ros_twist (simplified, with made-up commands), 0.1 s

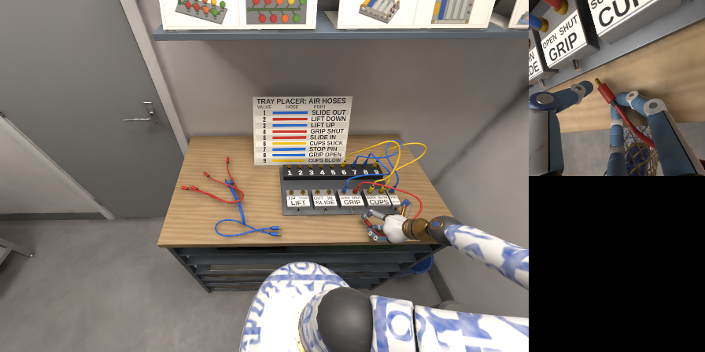R 369 -240 22, 45 27 -85, -66 -55 -52, 25, tips 0 -45 147, 8 3 146, -7 4 147. Base. Head 0 50. Camera 17 151 735, 64 0 -77, 0 -100 0

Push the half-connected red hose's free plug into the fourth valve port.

twist: {linear: {x: 0.004, y: 0.006, z: 0.015}, angular: {x: -0.06, y: -0.69, z: -0.05}}
gripper: {position: 0.024}
thumb: {thumb_x: 0.000, thumb_y: 0.000, thumb_z: 0.000}
index: {index_x: 0.000, index_y: 0.000, index_z: 0.000}
middle: {middle_x: 0.000, middle_y: 0.000, middle_z: 0.000}
cmd_vel: {linear: {x: 0.000, y: 0.000}, angular: {z: 0.00}}
head: {pan: 0.00, tilt: 0.00}
